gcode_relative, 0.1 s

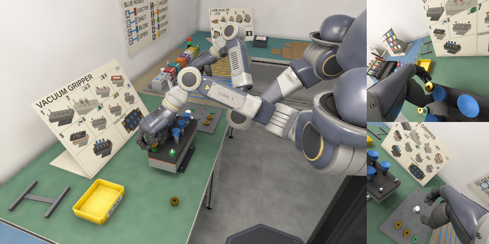R 490 -248 993, 1 0 -100, 98 21 1, 32, tips 15 23 124, 24 70 125, 7 70 126, -10 40 66, -21 39 60. L 515 93 937, 0 0 -100, -69 -73 0, 35, tips 15 -22 124, 24 -72 125, 6 -72 126, -10 -39 63, -22 -40 57. Base. Camera 210 572 1411, 32 -75 -57, -92 -40 0

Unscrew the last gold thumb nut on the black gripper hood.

T1 G91 G1 X0.0 Y0.0 Z0.0 A0.0 B0.0 C0.0 S32.3
T2 G91 G1 X0.0 Y0.0 Z0.0 A-0.2 B-0.1 C-10.6 S35.5
T2 M100 (ring) 0.0 -0.5 1.9
T2 M100 (little) 0.5 0.7 1.4
